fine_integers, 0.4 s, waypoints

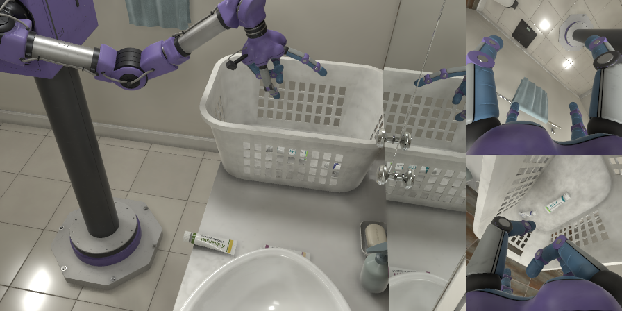R 791 -72 1132, 36 2 -93, -4 100 0, 55, tips 0 -37 179, -26 0 113, 0 37 179, -140 0 161. L 329 364 1307, 0 0 -100, 0 -100 0, 195, tips 0 110 179, 110 0 179, 0 -110 179, -110 0 179. Camera 931 -1228 1968, -17 70 -70, 97 23 0
79118,-7153,113173,-552,27717,142,5457,0,-3744,17902,-2570,-6,11328,-31,3674,17886,-13989,-12,16089,32869,36369,130691,31399,0,-6,19540,0,10978,17881,10987,0,17877,0,-10987,17877,-10987,1,17877

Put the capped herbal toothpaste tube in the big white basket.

77468,-15619,118090,-385,26728,134,5461,0,-3670,17839,-2560,-7,11328,-92,3747,18064,-13955,-13,16025,32858,36351,130705,31416,-2,1,19540,0,10979,17881,10987,0,17877,0,-10987,17877,-10987,1,17877
